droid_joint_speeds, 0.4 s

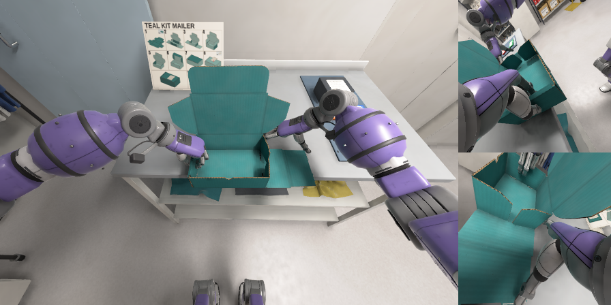R joints 58 35 -29 83 68 -82 -51, 518 -205 842, -4 -12 -99, 33 94 -12, 96, tips 17 -31 114, 28 147 92, 5 154 101, -17 145 97. L joints 71 51 -63 109 80 -61 -40, 432 112 868, 7 6 -100, -8 100 6, 3, tips 15 -37 124, 23 -54 124, 6 -55 123, -11 -44 55. Torso joints 451. Base. Head 0 54. Camera 150 0 1326, 58 0 -81, 0 -100 0

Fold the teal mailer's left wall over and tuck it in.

[0.00, 0.00, 0.00, 0.00, 0.00, 0.00, 0.00, 0.00, 0.000, 0.000, 0.000, -0.007, -0.022, 0.027, 0.000, 0.000, 0.000, 0.000, 0.000, 0.000, -0.02, 0.04, 0.05, 0.01, 0.11, 0.04, -0.10, 1.00, -0.011, 0.091, 0.048, 0.008, -0.044, 0.020, 0.003, -0.034, 0.017, 0.000, 0.000, 0.000, 0.000, 0.000, 0.000, 0.000, 0.00, 0.00]
